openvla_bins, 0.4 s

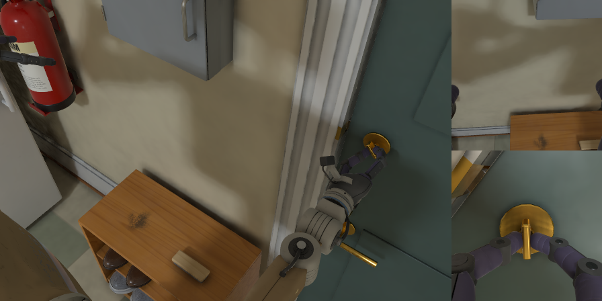R 307 3 915, 59 -61 54, 61 -10 -78, 4, tips 0 -11 145, 0 10 146. L -444 -227 982, 56 -17 81, 78 44 -44, 126, tips 0 75 146, 0 -74 147. Camera 1836, 0 -66 -75

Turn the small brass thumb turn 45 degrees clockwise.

127 129 128 128 128 128 82 128 111 129 128 143 128 128 128 128 128 128 128 255 128 128 128 128 128 128
